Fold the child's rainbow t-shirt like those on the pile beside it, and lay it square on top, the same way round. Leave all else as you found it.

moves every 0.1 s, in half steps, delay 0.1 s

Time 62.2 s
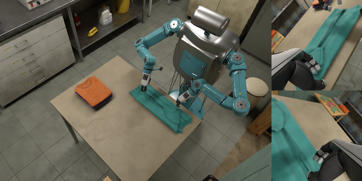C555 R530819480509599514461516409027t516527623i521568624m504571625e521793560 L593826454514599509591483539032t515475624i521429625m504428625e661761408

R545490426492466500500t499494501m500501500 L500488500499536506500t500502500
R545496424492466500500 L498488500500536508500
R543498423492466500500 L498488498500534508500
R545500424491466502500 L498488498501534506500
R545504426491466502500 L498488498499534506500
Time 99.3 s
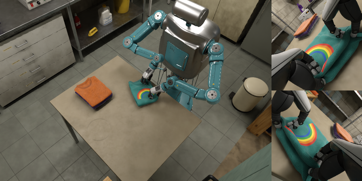C555 R531838509499600499419499442013t515533625i521561626m504562626e497795572 L544838475499600500599501510017t515470624i521439626m504438625e628777436

R503508503t500505500i500492499m500494500 Lt500496500i500506500m500505500
Rt500506500m500495500 Lt500495500i500502499m500505500
Rt500506499i500499499m500494499 Lt500495500m500505500
Rt499508499m500494499 Lt500494500m500506500
Rt500509497i499492498m500497499 L504508499t499493499m500501499
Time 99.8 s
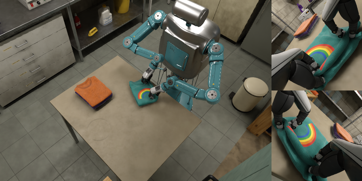C555 R531837509499600500419499442004t516537625i521557626m504556626e497795572 L544838475499600500599501510009t516466625i522441626m504443626e628777436

Rt501519493i499484495m501494497 Lt499492499
R502506502t503530486i498477491m501489495 Lt500492499m500500499
Rt503533484i498476489m501488494 Lt500492497i499505498m500505498
Lt502480492i499513495m500509497
R502508502 Lt503471486i498520492m501513495
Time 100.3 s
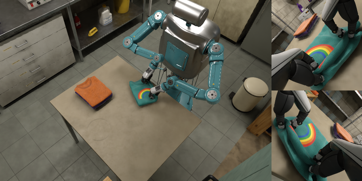C555 R531837509499600500419499442002t516538625i521554626m504555626e497795572 L544838475500600500599500510003t515461624i521443625m504443625e628777435

Lt504469485i499520492m501513495
Lt504470485i499519492
hold
hold
Lt504469485
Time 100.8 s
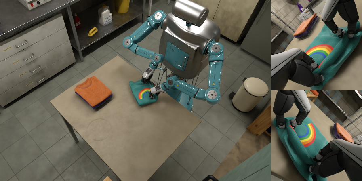C555 R531837509499600500419499442002t516538625i521554626m504555626e497795572 L544838475500600500600500510001t515461624i519444625m504445625e628777436

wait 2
R502502502 L499500496
R500494502 L499494496
R498488502 L497488495
R496482499 L495482495
R494478499 L495476497
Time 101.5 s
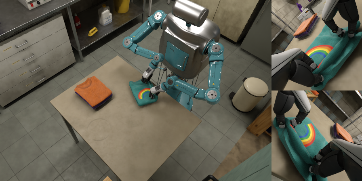C555 R531836509500600500419500442002t516538625i521554626m505555626e496795572 L544836475500600500599500510001t515461624i518444625m504445625e627775435

R495476497 L495474497
R493474496 L495474497
R492474498 L495476497
R494476499 L495478497
R496480499 L494480499
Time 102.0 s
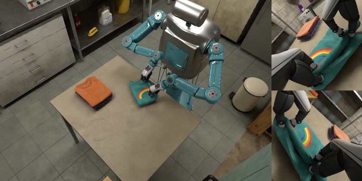C555 R529829509500600500419500442002t516538625i521554626m505555626e495792571 L542829474500600500599500510001t514461624i518444625m504445625e626772434

R496482499 L496482499
R496486499 L498484500
R498492500
hold
L500500498
